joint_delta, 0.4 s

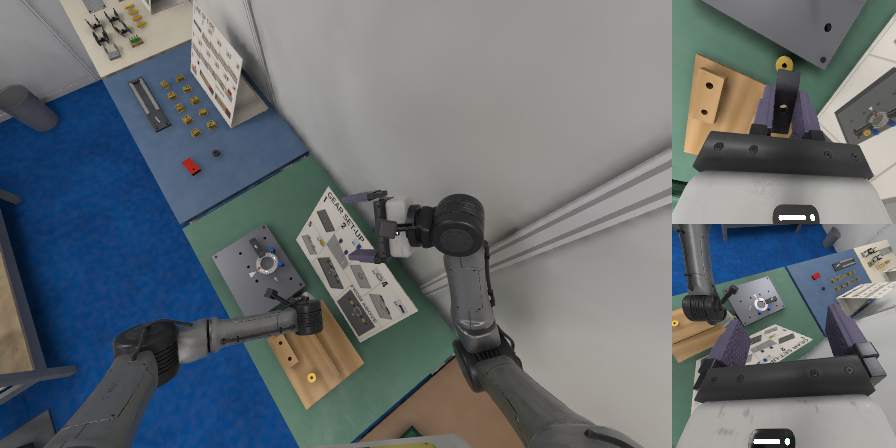R joints 11 11 -14 133 61 -88 115, 391 -53 515, 22 85 -47, 85 6 52, 94. L joints 27 23 -93 93 13 -84 -47, 296 105 110, 23 25 -94, 73 -68 0, 24. Torso joints 717. Base. Camera 216 -4 990, 36 -3 -93, -8 -100 0

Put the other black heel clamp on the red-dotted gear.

L570561489455542635344476 B500500500
